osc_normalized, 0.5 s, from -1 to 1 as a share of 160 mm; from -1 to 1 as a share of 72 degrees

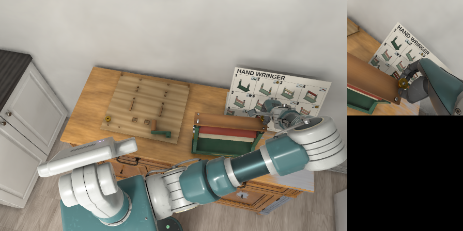R 300 -612 257, 0 0 -100, 89 -46 0, 22, tips 14 27 124, 24 64 126, 6 65 125, -9 40 58, -21 40 53. Base. Camera -107 -113 1256, 47 -13 -88, -30 -95 -2

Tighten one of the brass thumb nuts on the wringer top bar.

[-0.002, -0.008, -0.002, -0.004, -0.005, -0.819, 0.85, 0.000, 0.000, 0.000, 0.000, 0.000, 0.000, 0.000, -0.006, -0.002, -0.002, 0.008, -0.006, -0.003, 0.006, -0.011, 0.000, 0.000, 0.000]
